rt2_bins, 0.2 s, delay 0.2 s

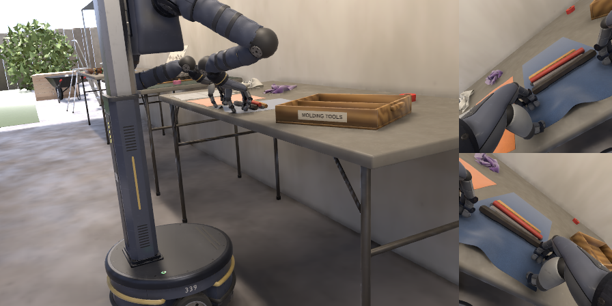R 324 -100 818, 12 7 -99, 99 -3 12, 26, tips 15 26 124, 21 67 125, 4 67 125, -12 66 122, -28 68 109. L 330 93 818, 12 -7 -99, -99 2 -12, 31, tips 15 -22 125, 21 -68 126, 4 -68 126, -13 -68 122, -28 -70 109. Base. Camera -418 -1678 1086, 39 89 -25, 91 -42 -8

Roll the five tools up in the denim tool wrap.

0 125 128 129 128 131 129 197 128 128 128 128 127 128 128 128 128 128 126 128 128 127 128 126 127 129 128 133 127 194 128 124 127 128 131 128 128 129 128 128 129 128 129 129 128 128 128 128
